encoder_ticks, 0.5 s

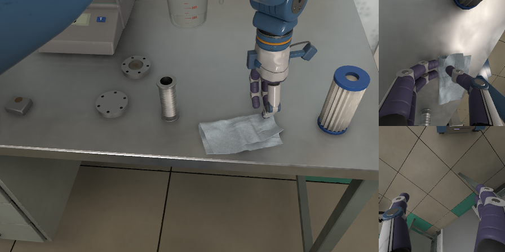R joints 117 0 66 0 -50 -90, 658 -225 92, 0 0 -100, 0 100 0, 126, tips 0 -75 146, 12 74 147, -12 74 147. L joints 107 6 56 3 -53 51, 660 265 37, -5 -8 -100, -51 -86 9, 14, tips 0 16 145, 12 -15 146, -12 -15 146. Torso joints 783. Camera 252 -32 565, 38 52 -77, 78 -63 -4
3380,2048,2798,2048,1476,1024,126,0,-75,146,12,74,147,-12,74,147,3264,2121,2682,2081,1442,2632,14,0,16,145,12,-15,146,-12,-15,146,783

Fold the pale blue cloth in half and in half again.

3378,2047,2795,2048,1475,1025,126,0,-75,146,12,74,147,-12,74,147,3260,2108,2704,2101,1463,2628,17,0,18,146,12,-16,146,-12,-17,146,783
